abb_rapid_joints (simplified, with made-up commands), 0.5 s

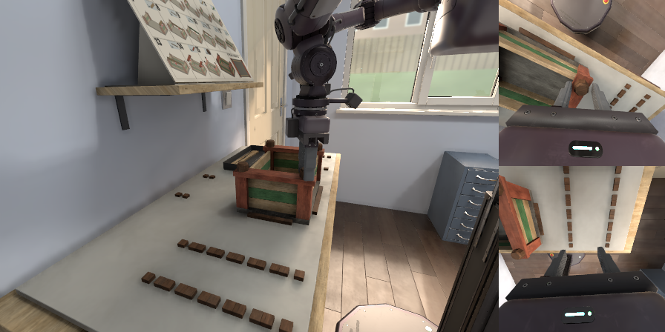R joints 92 43 -106 110 -76 -4 146, 425 -167 197, 0 0 -100, 17 -98 0, 60. L joints 69 61 -94 119 -75 -20 -7, 356 233 139, 0 0 -100, -46 89 0, 38. Torso joints 941. Camera 251 702 323, 43 -83 -34, -89 -45 -3
T_ROB_R: MoveAbsJ [91.6,43.3,-106.1,110.5,-75.6,-4.2,146.5], v10, fine, tool0;
T_ROB_R: g_MoveTo 59.8;
T_ROB_L: MoveAbsJ [69.1,61.2,-93.7,119.4,-75.0,-19.7,-6.6], v10, fine, tool0;
T_ROB_L: g_MoveTo 37.8;
Set_torso [941.3];

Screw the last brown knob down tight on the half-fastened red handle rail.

T_ROB_L: MoveAbsJ [66.1,61.2,-90.2,119.2,-76.5,-20.1,29.5], v30, fine, tool0;
